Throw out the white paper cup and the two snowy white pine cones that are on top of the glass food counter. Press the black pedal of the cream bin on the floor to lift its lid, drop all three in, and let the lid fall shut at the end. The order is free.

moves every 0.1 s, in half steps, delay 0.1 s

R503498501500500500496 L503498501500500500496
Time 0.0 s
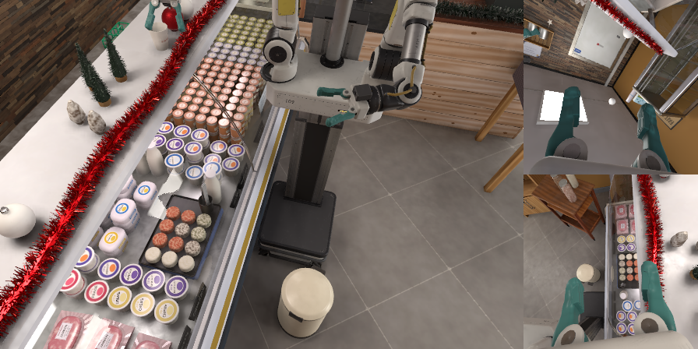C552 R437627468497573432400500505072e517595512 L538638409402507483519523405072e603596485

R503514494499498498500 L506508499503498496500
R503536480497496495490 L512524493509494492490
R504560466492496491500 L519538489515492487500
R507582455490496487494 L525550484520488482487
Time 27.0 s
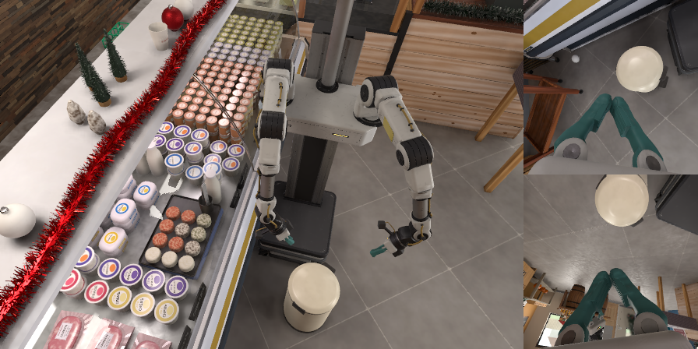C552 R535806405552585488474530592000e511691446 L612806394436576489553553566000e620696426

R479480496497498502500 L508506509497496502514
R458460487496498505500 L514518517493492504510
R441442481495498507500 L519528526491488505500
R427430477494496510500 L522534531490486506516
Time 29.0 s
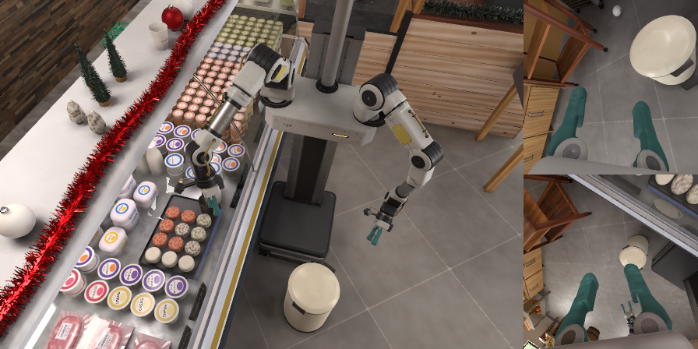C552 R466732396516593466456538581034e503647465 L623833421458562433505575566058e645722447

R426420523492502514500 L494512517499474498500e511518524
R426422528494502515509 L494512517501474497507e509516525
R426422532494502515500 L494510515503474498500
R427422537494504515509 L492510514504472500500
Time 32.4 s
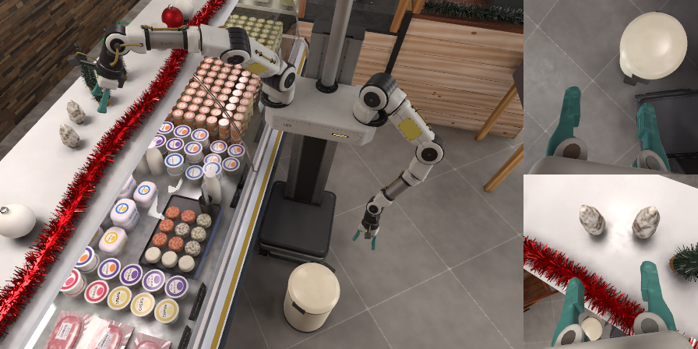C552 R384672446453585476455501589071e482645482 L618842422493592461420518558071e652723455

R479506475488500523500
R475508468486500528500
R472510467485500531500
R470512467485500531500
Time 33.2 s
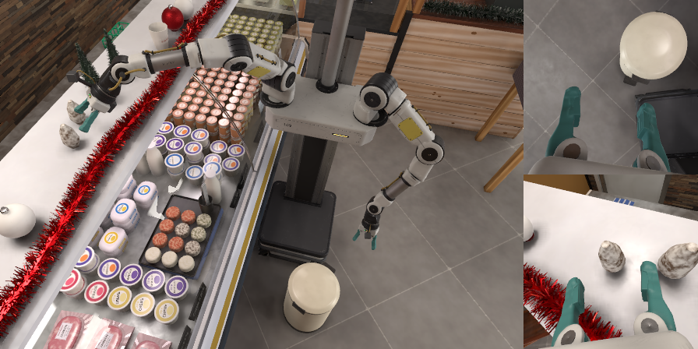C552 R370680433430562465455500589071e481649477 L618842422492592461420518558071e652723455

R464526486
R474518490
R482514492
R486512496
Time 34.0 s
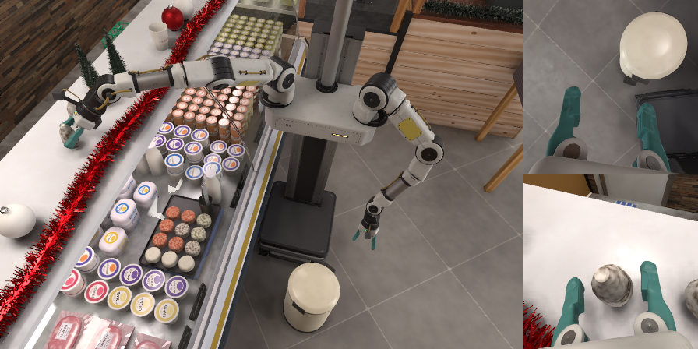C552 R359689427429560464455500589071e469664476 L618842422493592461420518558071e652723455

hold
hold
R502498503500500500460
R502498503500500500460
R503496501500500500460
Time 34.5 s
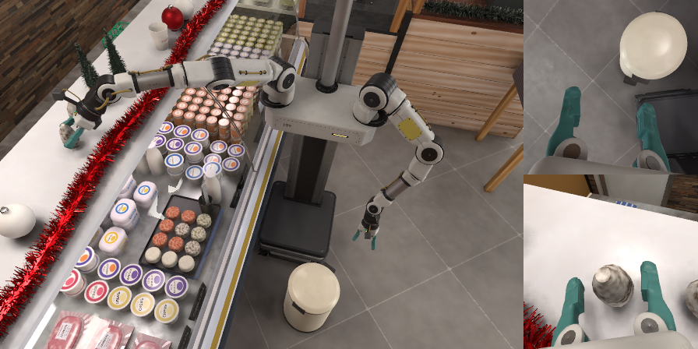C552 R359689427429560464455500589071e469664476 L618842422493592461420518558071e652723455

R503498501500500500460
R502498503498500501460
R502498503498500501490
R502496503500500500490
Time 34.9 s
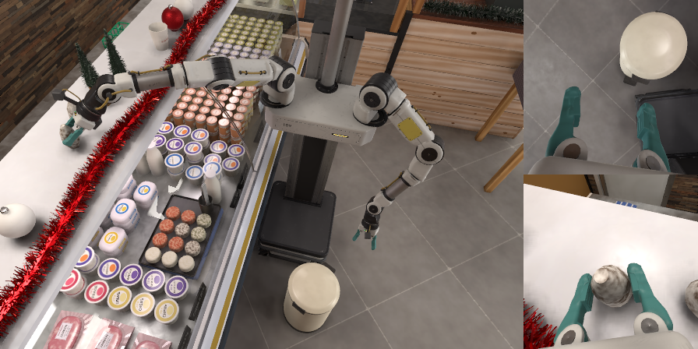C552 R360688427429560464455500589041e469664476 L618842422493592461420518558071e652723455

R505486504500500500490
R507472505
R513454507
R519440510
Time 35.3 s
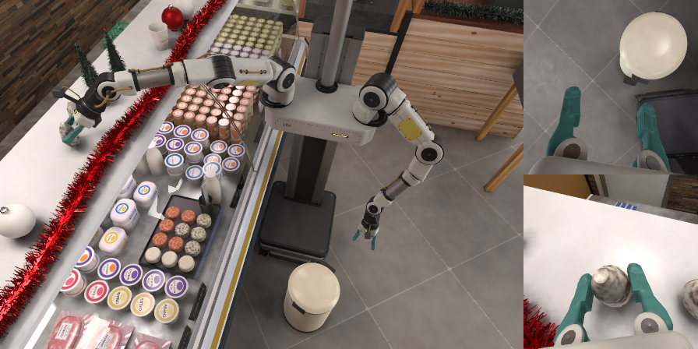C552 R360686427428560464455500589041e470663476 L618842422493592461420518558071e652723455

R529430516
R538426522
R540436521
R533452518502500499500
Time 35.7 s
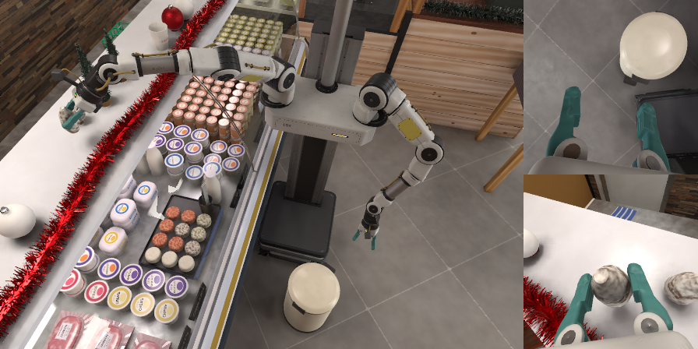C552 R365672430428559464455500589041e475654477 L618842422493592461420518558071e652723455

R520474512
hold
hold
R499498503
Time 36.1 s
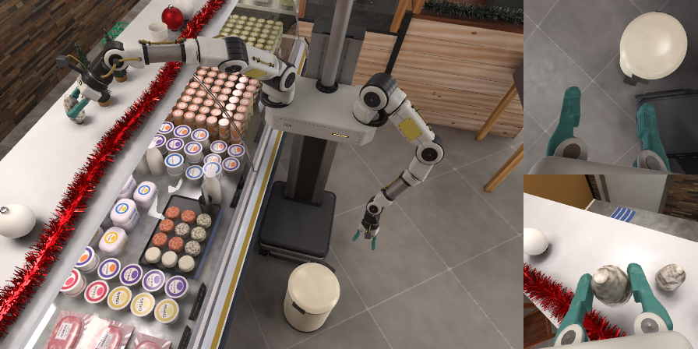C552 R370666432429560464455500589041e479649478 L618842422493592461420518558071e652723455

hold
R505496502
R528500493504494495500e514484504
R555504483508486489500
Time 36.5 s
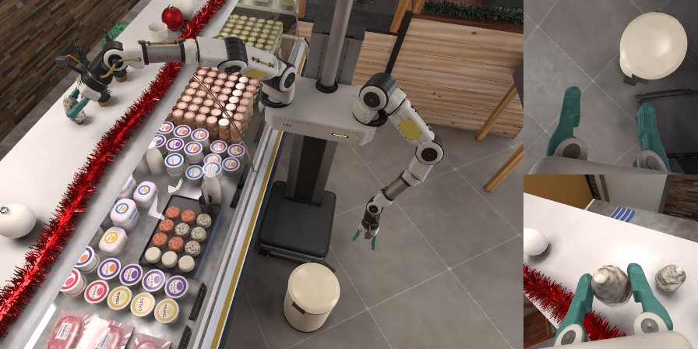C552 R370666432429560464455500589041e479649478 L618842422493592461420518558071e652723455

R584506473509476483500
R604510469512470480500
R613514468513468479500
R614518470513468479500
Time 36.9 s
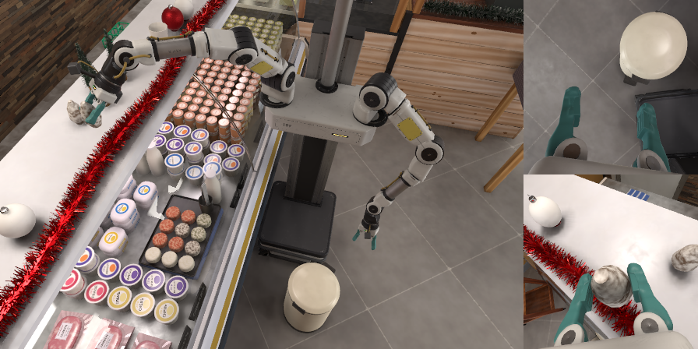C552 R386668427441569458442499581041e488642479 L618842422493592461420518558071e652723455

R616522469512466480500
R615524472510466481500
R614526475508464482500
R615530476506464483500
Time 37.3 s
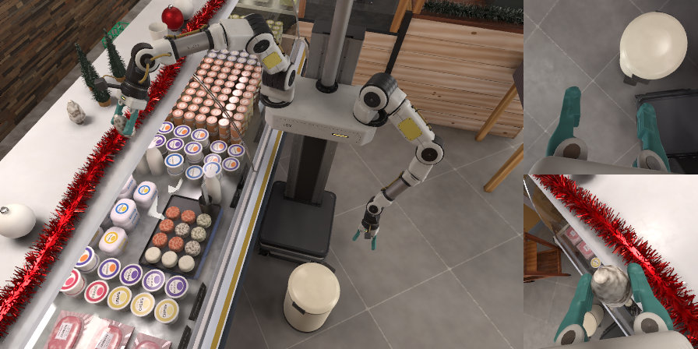C552 R409672420461579453424502565041e498635483 L618842422493592461420518558071e652723455

R614532479505464484500
R614532482503466485500
R613534485501466486500
R612534487502466487500
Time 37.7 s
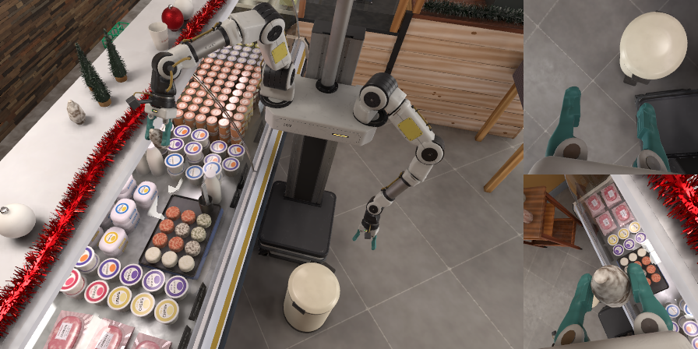C552 R434679415483584448411509544041e505630489 L618842422493592461420518558071e652723455

R614536491502466487500
R615536492502466487500
R613536493502466487500
R613536496501468490500
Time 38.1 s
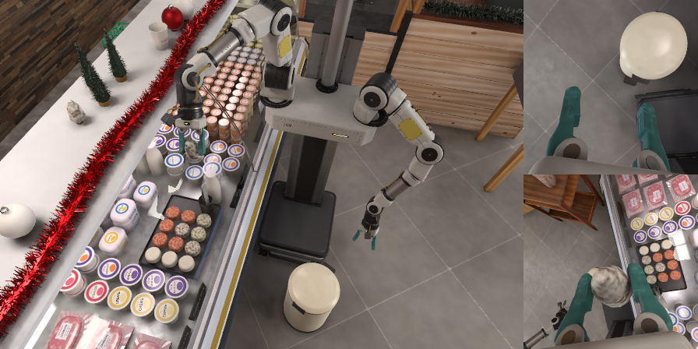C552 R458687412503585447404517522041e510627495 L618842422493592461420518558071e652723455

R612538499501468490500
R614538502501468490500
R610538504502470492500
R610538507501470493500
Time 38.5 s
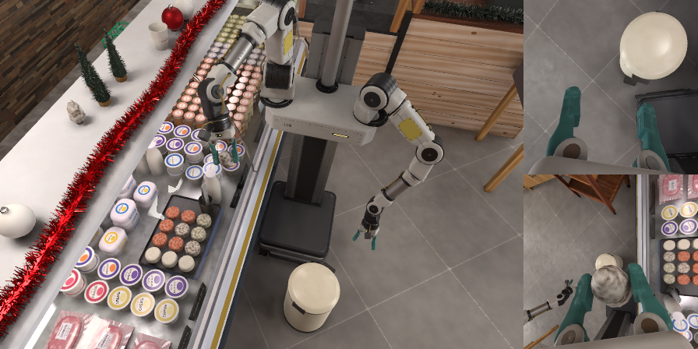C552 R478694411518585450402522502041e513626499 L618842422492592461420518558071e652723455

R611536509501470493500
R610538512502470495500
R609538514503472496500
R608538517503472496500
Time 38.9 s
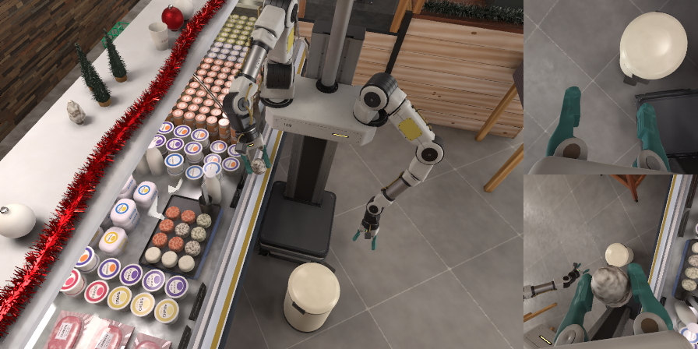C552 R505704412534584457406527479041e515625500 L618842422492592461420518558071e652723455

R609538519503474496500
R608538520502474499500
R606538521501474502500
R602540523501474502500
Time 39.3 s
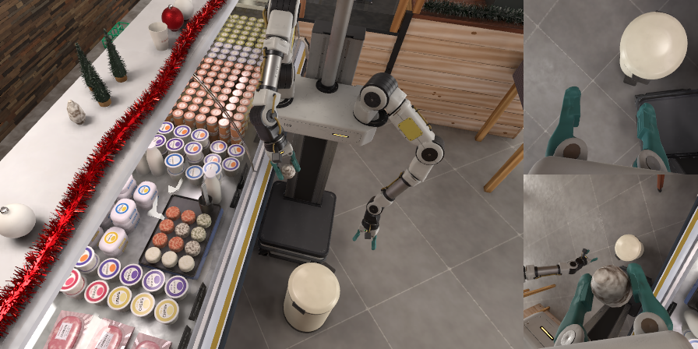C552 R528712416542584466412528461041e518626498 L618842422492592461420518558071e652723455

R590536521501478502500
R574532518501482502500
R558526513499486503500
R541518511499490503500
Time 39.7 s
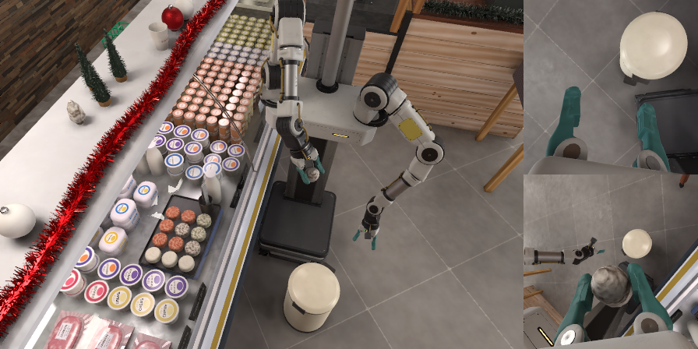C552 R548721419545586475419527447041e521627494 L618843422492592461420518558071e652723455

R521508509
hold
hold
hold
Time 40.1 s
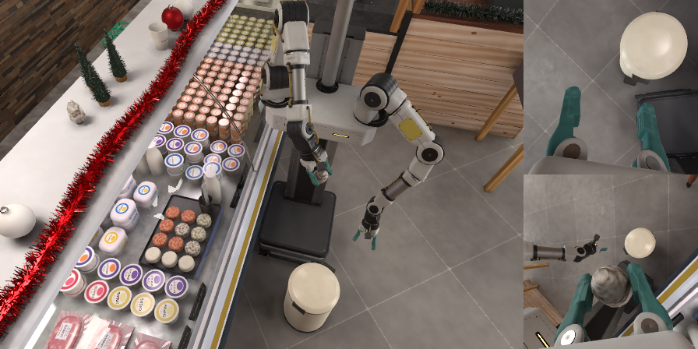C552 R554724420545586477421526444041e523628492 L618843422492592461420518558071e652723455

hold
hold
R497498502
R495500503
hold
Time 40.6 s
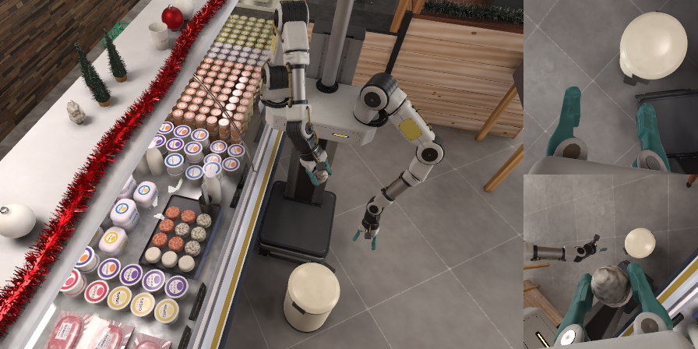C552 R554723420545586477421526444041e523628492 L618843422492592461420518558071e652723455

R497498504
hold
R499498503
R499502503 L499502503
R499508503e497510499 L499510503e503514505
R497516504e497520502 L498518501e502522503
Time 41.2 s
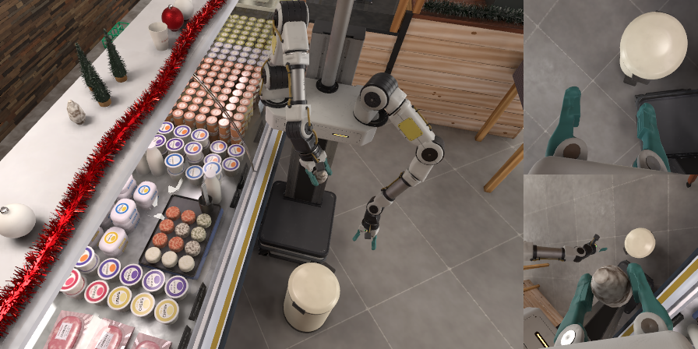C552 R554724420545586477421526444041e523628492 L618843422492592461420518558071e652724455

R497524504e499528503 L498524501e503526501
R497532504e500534500 L498530501e502532499
R498540501e499540498 L499538503e500540500
R498546501e500544496 L501544502e498546501
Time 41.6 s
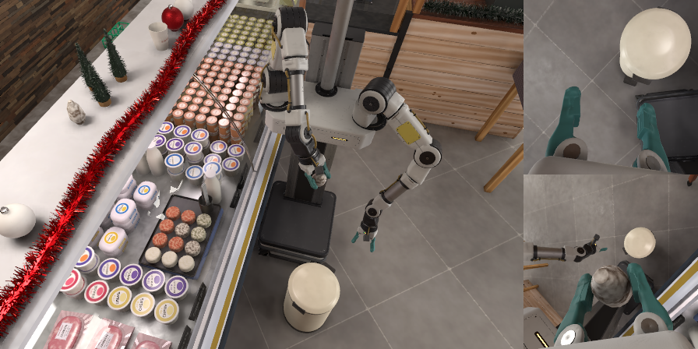C552 R554729421545586477421526444041e522633492 L618849422492592461420518558071e652730456

R499552503e501546493 L500552500e495552503
R497548504e502544495 L498548501e496550500
R497540504e500542500 L497540504e500542500
R499538503e499542503 L499536503e502540499
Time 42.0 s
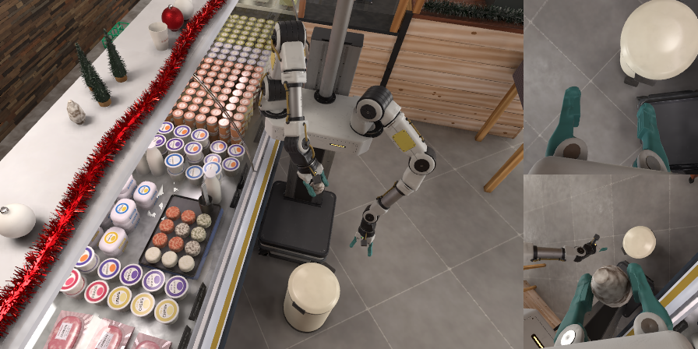C552 R553740420545586477421526444041e522643490 L618859422492592461420518558071e651740456

R499542503e500544500 L500542500e500544500
R499542503e502544499 L498544501e498546501
R497540504e501542502 L499540503e500542500
R497540504e500542500 L499538503e500540500
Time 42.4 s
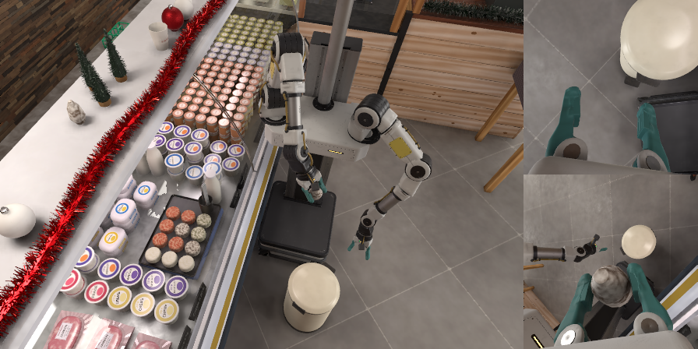C552 R554750420545586477421526444041e522652490 L618869422492592461420518558071e651749456

R497538504e500542500 L498538501e500540500
R498538501e498540501 L498536501e500540500
R498536501e498540501 L500536500e502538499
R499540503e500542500 L501540502e500542500
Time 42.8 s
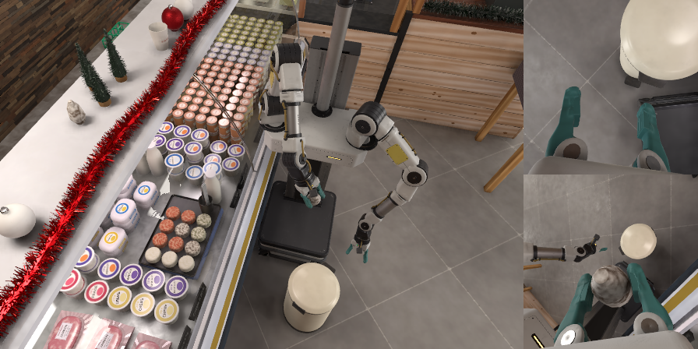C552 R553758420545586477421526444041e522661491 L618877422492592461420518558071e651758456

R499540503e501542502 L499540503e500542500
R499542503e500542500 L499542503e498544501
R499540503e500542500 L498542501e500544500
R497538504e501542502 L498538501e500540500
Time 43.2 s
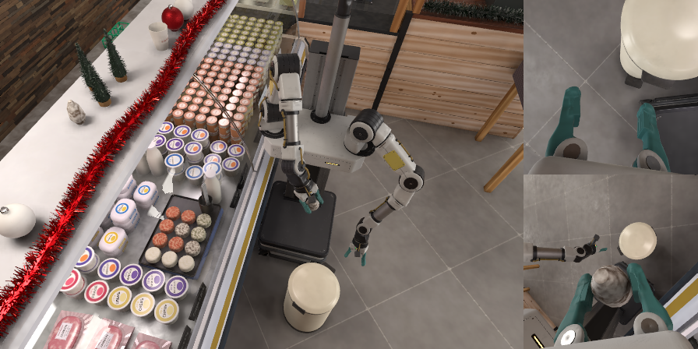C552 R554767420545586477421526444041e522670490 L618886422492592461420518558071e651767456

R497540504e500542500 L498538501e500542500
R499540503e500542500 L500538500e500542500
R498540501e500542500 L500540500e500542500
R498538501e498542501 L499538503e500540500
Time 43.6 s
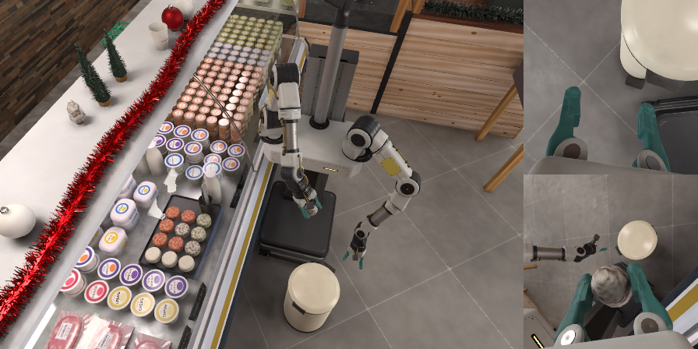C552 R554776421545586477421526444041e522679491 L618895422492592461420518558071e651776456

R499538503e498542501 L499538503e500540500
R499538503e501542502 L500538500e500540500
R499542503e502542499 L500542500e499544498
R499544503e501542497 L498542501e497544499
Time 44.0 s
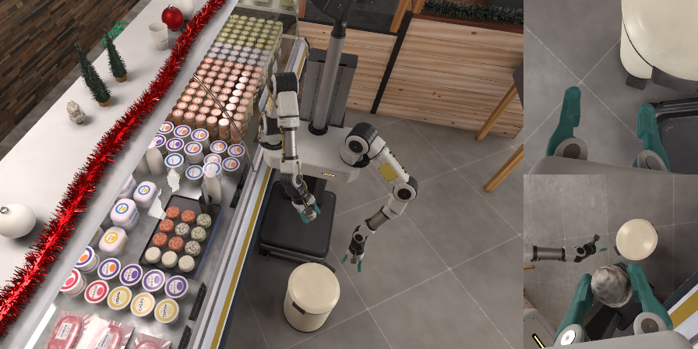C552 R554785420545586477421526444041e522688491 L618904422492592461420518558071e651785456

R497538504e500540500 L499538503e500540500
R497536504e499540503 L501536502e502538499
R499540503e500542500 L500540500e500542500
R498540501e500542500 L498540501e500544500
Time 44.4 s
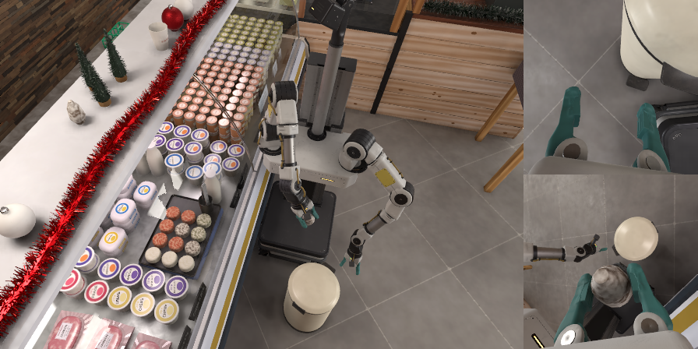C552 R553794421545586477421526444041e522697491 L618913422492592461420518558071e651794456

R498538501e500542500 L498538501e500540500
R499534503e500540504 L500532500e503536498
R499526503e498538508 L500526500e506530499
R498518501e498528505 L501520502e504522500
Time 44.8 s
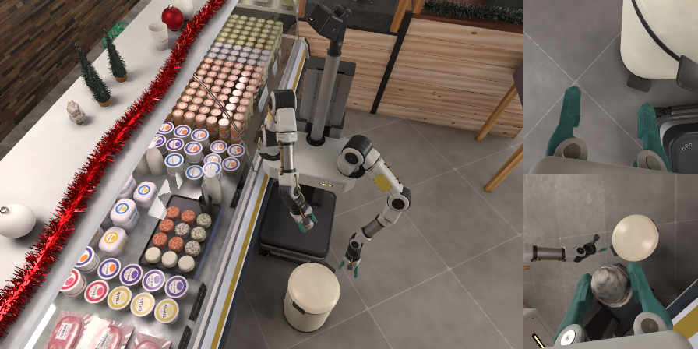C552 R553802420545586477421526444041e522706491 L618921422492592461420518558071e651802456

R498510501e501516502 L500512500e502514499
R499504503 Le500506500
hold
hold
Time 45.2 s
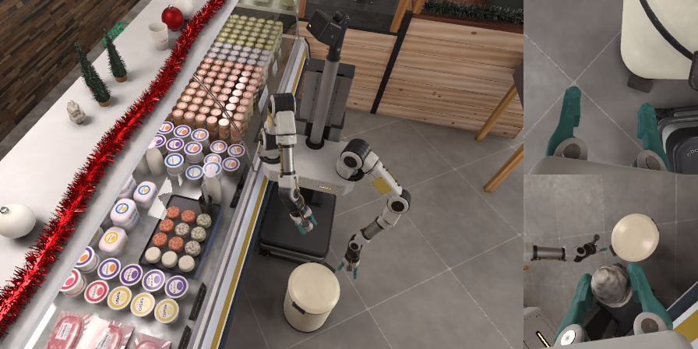C552 R554805420545586477421526444041e522710492 L618924422492592461420518558071e652806455

L499500503
R499506503 L499506503
R499516503e499516498 L500516500e499516498
R498528501e498530501 L500526500e501528497
R498538501e499542503 L500536500e502538499
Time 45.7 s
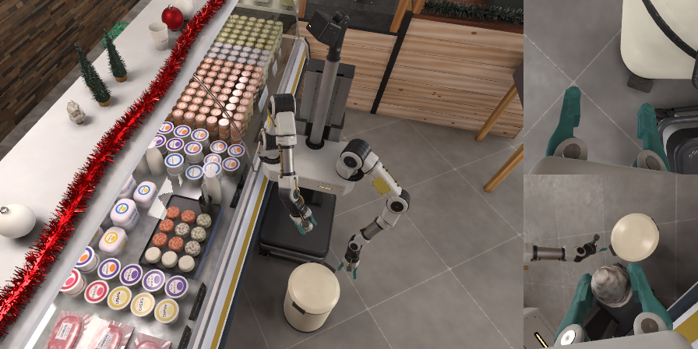C552 R554807421545586477421526444041e522711491 L618926422492592461420518558071e652807456

R499544503e501544497 L500544500e498546501
R499552503e502546492 L498554501e495554503
R498548501e502544495 L499548503e497550502
R498542501e499544498 L501542502e500544500
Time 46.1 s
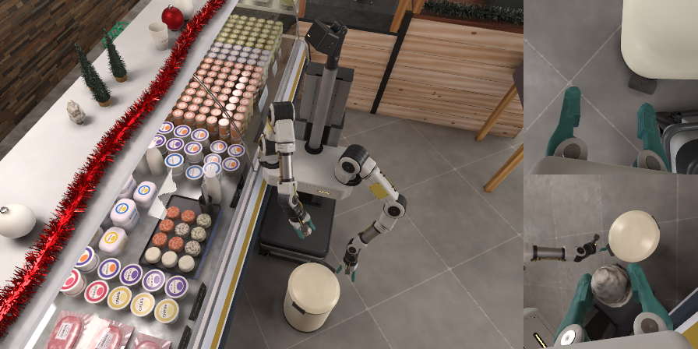C552 R554817421545586477421526444041e522720491 L618936422492592461420518558071e651817456

R499540503e498542501 L500538500e500540500
R499542503e500542500 L498540501e500542500
R499542503e502542499 L498542501e500544500
R498538501e500542500 L498538501e500542500
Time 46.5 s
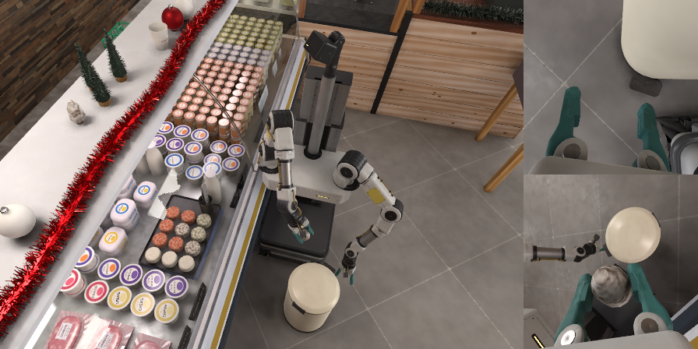C552 R553827421545586476421526444041e522729491 L618945422492592461420518558071e651826456

R498540501e500542500 L500538500e500542500
R499540503e500542500 L500540500e500542500
R499542503e500542500 L500542500e500544500
R498540501e500542500 L500540500e500542500
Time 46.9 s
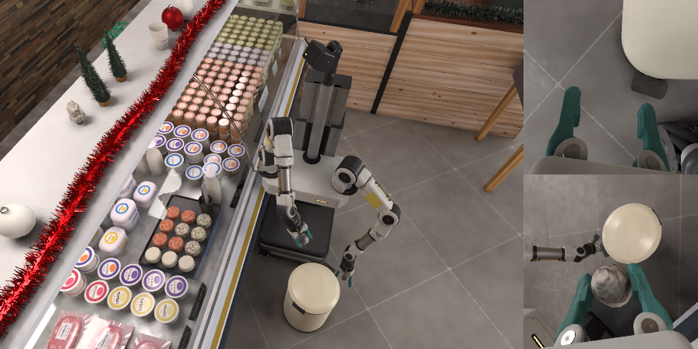C552 R554836421545586477421526444041e522738491 L618955422492592461420518558071e651835456

R498538501e500542500 L501538502e500540500
R499540503e500542500 L501540502e500540500
R499540503e500542500 L498540501e500542500
R499538503e500542500 L498538501e500540500
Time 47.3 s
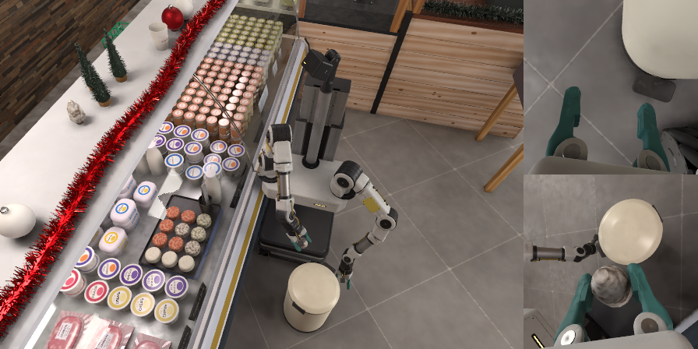C552 R553845421545586477421526444041e522747491 L618964422492592461420518558071e651844456

R498538501e500540500 L500538500e500540500
R498536501e499540503 L500534500e502538499
R500528500e498540508 L500526500e505530497
R501514502e499526507 L500516500e505520497
